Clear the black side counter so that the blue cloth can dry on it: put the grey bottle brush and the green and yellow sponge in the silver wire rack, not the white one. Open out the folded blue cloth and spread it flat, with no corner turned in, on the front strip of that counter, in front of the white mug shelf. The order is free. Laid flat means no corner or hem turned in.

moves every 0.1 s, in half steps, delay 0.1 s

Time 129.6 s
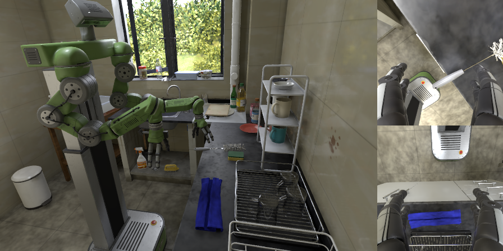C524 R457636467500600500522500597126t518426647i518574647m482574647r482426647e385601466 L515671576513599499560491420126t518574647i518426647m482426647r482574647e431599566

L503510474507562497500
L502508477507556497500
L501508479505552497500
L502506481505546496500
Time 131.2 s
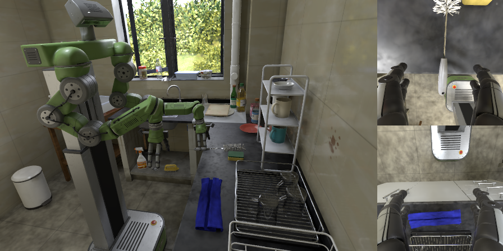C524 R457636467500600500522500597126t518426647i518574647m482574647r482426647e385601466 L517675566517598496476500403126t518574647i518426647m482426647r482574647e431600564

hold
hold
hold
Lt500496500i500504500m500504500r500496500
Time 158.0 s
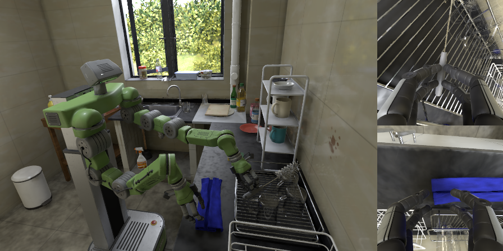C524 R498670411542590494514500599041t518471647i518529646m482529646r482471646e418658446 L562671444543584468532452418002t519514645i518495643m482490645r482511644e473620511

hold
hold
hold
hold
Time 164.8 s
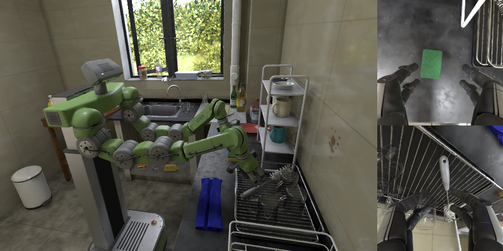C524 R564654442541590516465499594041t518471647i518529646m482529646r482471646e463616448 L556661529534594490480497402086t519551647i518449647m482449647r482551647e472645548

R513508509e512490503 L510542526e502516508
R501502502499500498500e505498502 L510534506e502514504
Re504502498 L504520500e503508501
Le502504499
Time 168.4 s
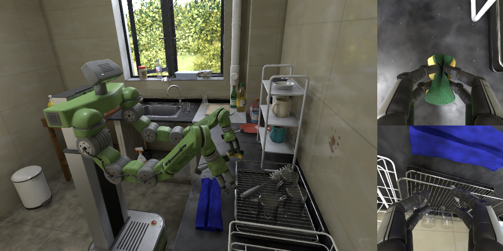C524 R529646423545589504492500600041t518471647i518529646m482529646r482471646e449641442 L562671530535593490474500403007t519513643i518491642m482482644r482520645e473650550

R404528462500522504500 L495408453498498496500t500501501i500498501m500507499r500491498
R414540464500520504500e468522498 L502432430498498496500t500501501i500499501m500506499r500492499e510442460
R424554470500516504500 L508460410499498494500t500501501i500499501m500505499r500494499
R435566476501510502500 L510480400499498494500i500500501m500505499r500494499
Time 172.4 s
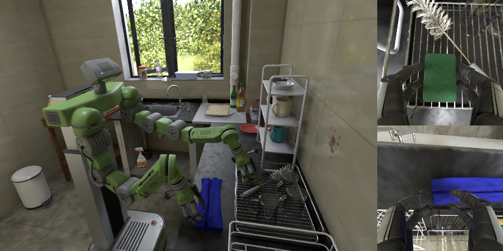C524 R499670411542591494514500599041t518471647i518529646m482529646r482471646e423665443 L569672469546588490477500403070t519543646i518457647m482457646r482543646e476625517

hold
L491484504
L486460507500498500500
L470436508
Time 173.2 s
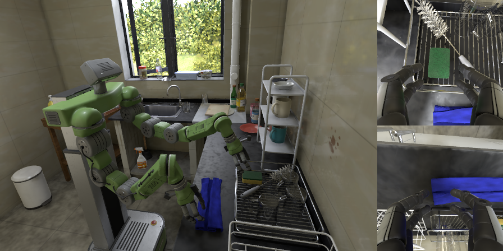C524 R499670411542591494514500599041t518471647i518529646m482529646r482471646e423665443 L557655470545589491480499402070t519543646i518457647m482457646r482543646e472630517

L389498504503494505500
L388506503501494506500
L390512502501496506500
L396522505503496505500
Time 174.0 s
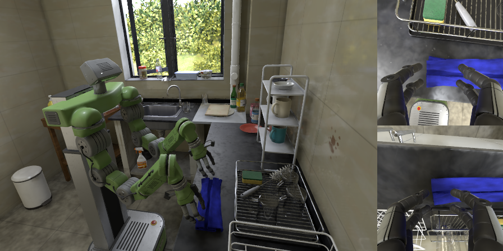C524 R499670411542591494514500599041t518471647i518529646m482529646r482471646e423665443 L514662472543590493486499401070t519543646i518457647m482457646r482543646e447653519

L462544509
L479526508
L491512504
hold
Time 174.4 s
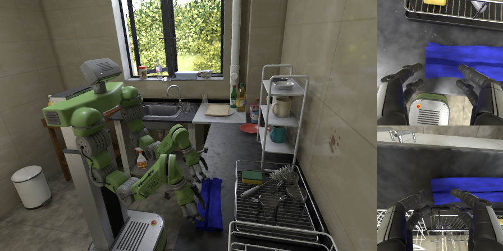C524 R499670411542591494514500599041t518471647i518529646m482529646r482471646e423665443 L507670473542590494486499401070t519543646i518457647m482457646r482543647e441660523

hold
hold
hold
hold
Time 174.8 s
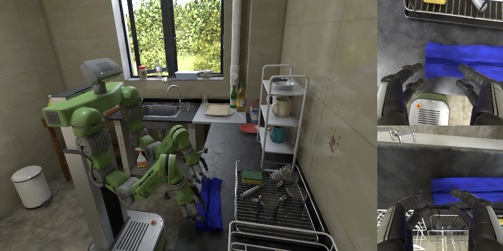C524 R499670411542591494514500599041t518471647i518529646m482529646r482471646e423665443 L507671473542591494486500401070t519543646i518457647m482457646r482543646e441661523

L500498504
hold
hold
Lm500501500r500499500
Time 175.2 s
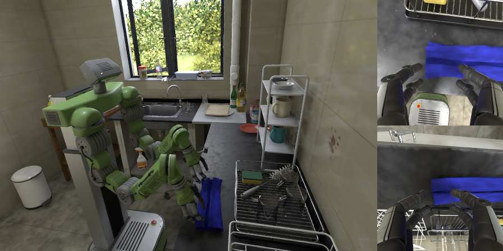C524 R499670411542591494514500599041t518471647i518529646m482529646r482471646e423665443 L508671474542591494486500401070t519543646i518457647m482457646r482543646e441661523

R501504506 L502506504t500494500i500506500m500506500r500494500
R503512510 L506514504t500488500i500512500m500512500r500488500
R506518513498502501500 L511520504t500488500i500512500m500512500r500488500
R508522512e496510511 L512522506t500497500i500504500m500504500r500496500
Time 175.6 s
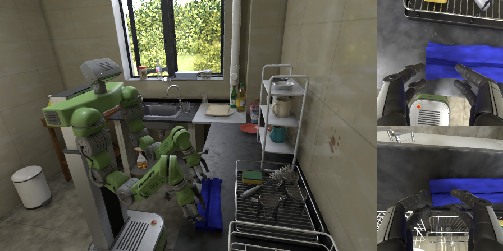C524 R499672412542591494514500599041t518471647i518529646m482529646r482471646e423666444 L509673474542591494486500401054t519535647i518464647m482465647r482535647e441662524

R506522513500502500500e494506510 L512520506500502500500t500489497i500517496m500517496r500483496
R504518509 L506516504t500499500i500502500m500501500r500499500
R501516506 L504514503t500490498i500514497m500514497r500486497
R500512504 L501512502t500502502i500496502m500495502r500505502
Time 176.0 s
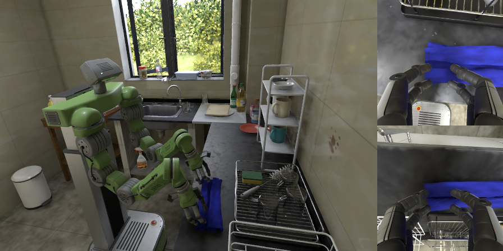C524 R501677414541591493516500599041t518471647i518529646m482529646r482471646e422668446 L511677474542591494485500401037t519528646i518474646m482475645r482525645e442664524

R500512504 L499512503t500502501i500496501
R499510503 L499510503
R498508501 L499510503
R499506503 L498508501m500499500r500501500
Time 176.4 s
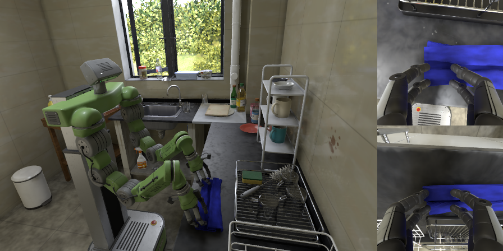C524 R501680414542591493516500599041t518471647i518529646m482529646r482471646e421670446 L511680474542591494485500401040t519528647i518472647m482472647r482528647e441666525

R499504503 L498504501
hold
hold
Ri500501500 Lr500502500
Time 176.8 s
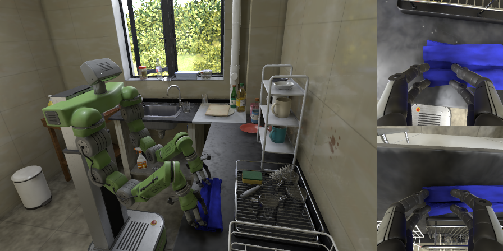C524 R501681414542591493516500599041t518471647i518529646m482529646r482471646e421670447 L511681474542591494485500401041t519529647i518472647m482471647r482528647e441666525

Rt500505500i500495500m500495500r500505500 Lt500495500i500505500m500505500r500495500
hold
Rt500505500m500495500r500505500 Lt500495500i500505500m500505500
Rt500505500i500495500m500495500r500505500 Lt500495500i500505500m500505500r500495500
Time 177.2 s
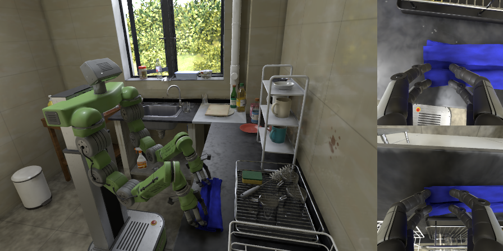C524 R501681414542591493516500599035t518475647i518526647m482525646r482475646e421670447 L511681474542591494485500401033t519524647i518475647m482475647r482525647e441666525

Rt500505500i500495500m500495500r500505500 L499500503t500495500i500505500m500505500r500495500
Rt500505500i500495500m500495500r500505500 Lt500495500i500505500m500505500r500495500
Rt500505500i500494500m500495500r500505500 Lt500495500i500505500m500505500r500494500
Rt500505500m500495500r500505500 Lt500495500i500505500m500505500r500494499
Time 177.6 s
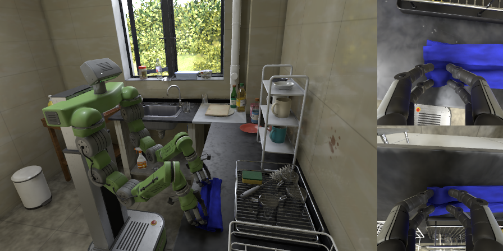C524 R501681414542591494516500599027t518481647i518524647m482519646r482481646e421670447 L511681474542591494485500401021t519518647i518481647m482480647r482523647e441666525

Rt500505500i500493499m500495500r500505500 Lt500495500i500505500m500505500r500493499
Rt500505500i500493499m500495500r500505500 Lt500495500i500505500m500505500r500493499
Rt500505500i500493499m500495500r500505500 Lt500495500i500505500m500505500
Rt500505500i500493499m500495500r500505500 Lt500495500i500505500m500505500r500494500
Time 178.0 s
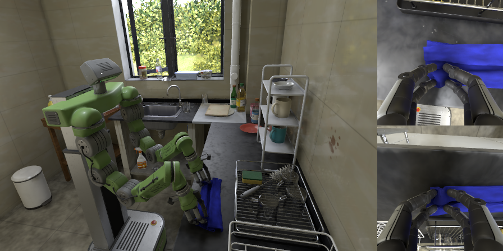C524 R501681414542591494516500599017t518487647i518520647m482513647r482487647e421670447 L511681474542591494485500401009t519512647i518487647m482486647r482518647e441666525

Rt500505500i500493499m500495500r500505500 Lt500495500i500505500m500505500r500494499
Rt500506500i500493499m500495500r500505500 Lt500495500i500505500m500505500r500493499
Rt500506500i500498499m500495500r500505500 Lt500495500i500505500m500505500r500492499
Rt500506499m500495500r500505500 Lt500495500i500506500m500506500
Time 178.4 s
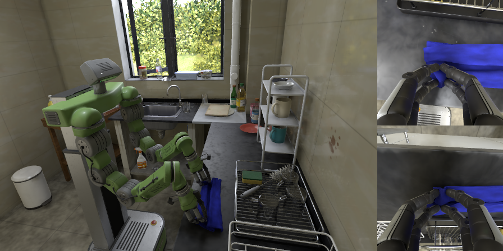C524 R501681414542591494516500599011t518492647i518519648m482508647r482492647e421670447 L511681474542591494485500401000t519506647i518492647m482490647r482517648e441666525

Rt500507499m500494500r500506500 Lt500494500i500507500m500506500r500497499
Rm500493499r500507499 Li500508498m500507499
Rt500510495i500482494m500485492r500515492 Lt500497498i500506497r500495498
Rt500520489i500468486m500471482r500529482 Lt499487493i500520490m500517492r500480492
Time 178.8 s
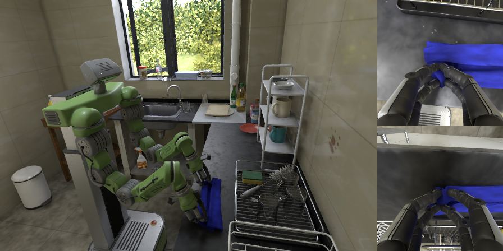C524 R501681414542591494516500599008t518497648i518521648m482506648r482494648e421670447 L511681474542591494485500401000t519504649i518492649m482494648r482517648e441666525

Rt501526483i500458477m500462472r500538472 Lt499477486i500532480m500528482r500466483
Rr500537473 Lt500471482i500540472m500536474r500458475
Rm500463474
Ri500461478r500537474
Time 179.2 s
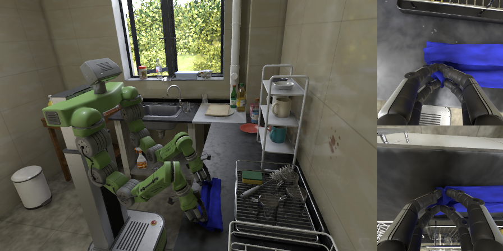C524 R501681414542591494516500599003t518499646i518518647m482505647r482495647e421670447 L511681474542591494485500401000t518502647i518493648m482496647r482514648e441666525

Lt500474483
hold
hold
R504478509497502495500 L509478509499500494500
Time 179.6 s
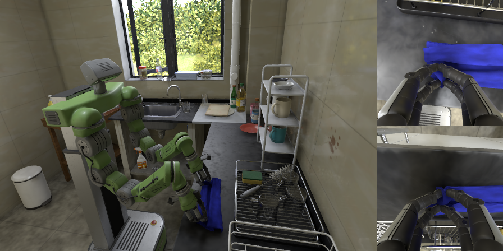C524 R501681414542591494516500599003t518499646i518518647m482505647r482495647e421670447 L511681474542591494485500401000t519502647i518493648m482496647r482514648e441666525

R512452521497502490500 L519454517499500489500
R519426531497502484500 L528428526499500485500
R524410537495502480500 L535412532498498481500
R529404537497502479500 L538406533497498479500
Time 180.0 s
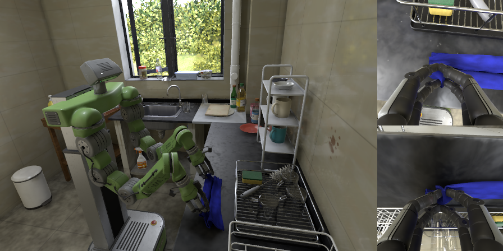C524 R505669418549587491517500598003t518499646i518518647m482505647r482495647e423668447 L516670478549587493485500401000t519502647i518493648m482496647r482514648e442664525

R534402535497502479500 L542404531497500479500
R539404530498500481500 L546406527498500481500
R543406526496500482500 L549408523498500481500
R548408521496500482500e525478501 L550410521499500483500e539464488
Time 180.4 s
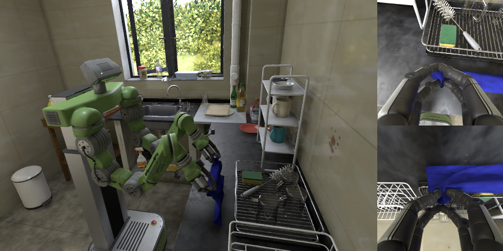C524 R513649425561578489518500598003t518499647i518518647m482505647r482495647e430661449 L527649484561579491486500401000t519502647i518493648m482496647r482514647e448657525

R552410520499500483500e547452502 L552408520499500483500
R552408517498500486500e553448499 L553408519498500481500
R550416516498500486500e547454502 L550418516499500483500
R532464516e527484505 L535460517e517478499
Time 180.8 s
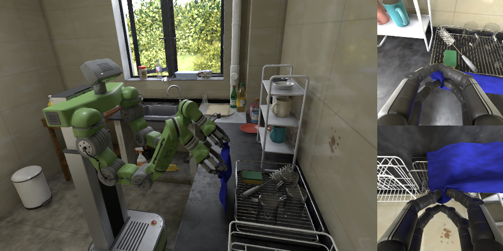C524 R525629429569571487518500598003t518499647i518518647m482505647r482495647e440651449 L539630487570570490486500401000t519502647i518493648m482496647r482514647e456647523

R511516515500500500500e506504504 L514510515500500500500e509506509
R485554511501500506500 L486550513499500507500
R463570511500502509500 L464568513500500509500
R446578512501502511500 L449578513503500510500
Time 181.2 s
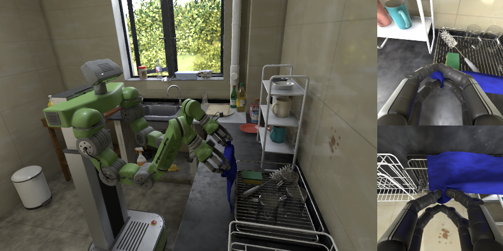C524 R526634431569572487519500598003t518499647i518518647m482505647r482495647e442651450 L540634490569571490486500401000t519502647i518493648m482496647r482514647e458647524

R443576514503502512500 L443578514503500512500
R443576514503504512500 L443578514502500513500
R443578514502504513500 L443578514502498513500
R443578514502504513500 L443578514502498513500
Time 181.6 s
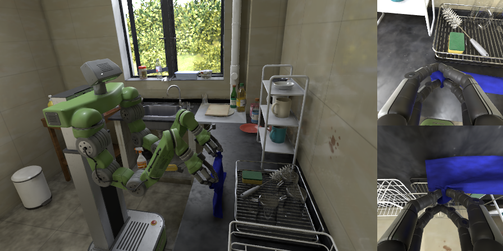C524 R514651434562577487521500598003t518499647i518518647m482505647r482495647e431663454 L528651493563577491486500401000t519502647i518493648m482496647r482514647e449659529

R444576513502504513500 L443576514502500513500
R444570513502502513500 L444572513502500513500
R444564513503502512500 L446566512502500513500
R446558512503502512500 L447558514503500512500
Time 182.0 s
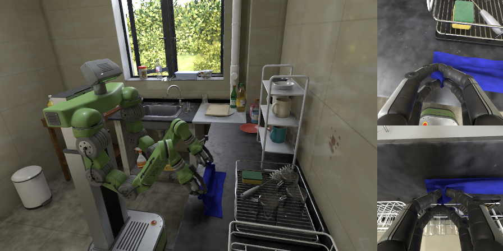C524 R502667437556582487523501597003t518499647i518517647m482505647r482495647e419672457 L516667496557582492486500401000t519502647i518493648m482496647r482514647e439669535

R451550513503500512500 L451550513503500510500
R460538510502500508500 L459538511502500508500
R470528508501500506500 L469528508502500508500
R482514504 L482514504
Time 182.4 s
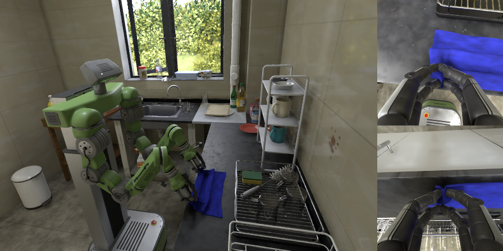C524 R492678439550586488523500597003t518499647i518517647m482505647r482495647e409678460 L506678498551586493486500401000t519502647i518493648m482496647r482514647e431675540

hold
hold
hold
hold
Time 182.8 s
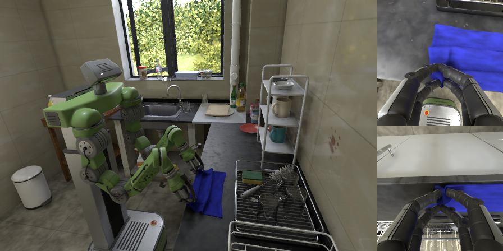C524 R491679439549586488523500597003t518499647i518517647m482505647r482495647e407678460 L505679498550586493486501401000t519502647i518493648m482496647r482514647e430675541

hold
R499500503
hold
Rt501522486i500464481m500467477r500533477 Lt500477485i500537475m500531478r500464478
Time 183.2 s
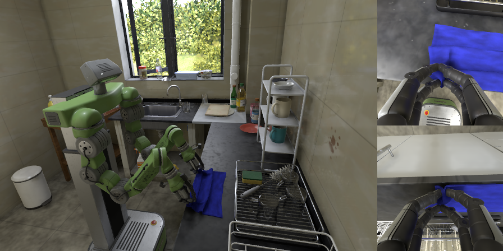C524 R491679439549586488523500597003t518499647i518517647m482505647r482495647e407678460 L505679498550586493486501401000t519502647i518493648m482496647r482514647e430675541

Rt501504494i500480491m500486490r500514490 Lt500494493i500518488m500513490r500481489
Rt500482499i500502498m500512498r500488498 Lt500516499i500490497m500487499r500504498
Rt500476500i500512500m500524500r500476500 Lt500521500i500478499m500476500r500515499
Rt500475501i500515501 Lt500519501m500475501r500517500
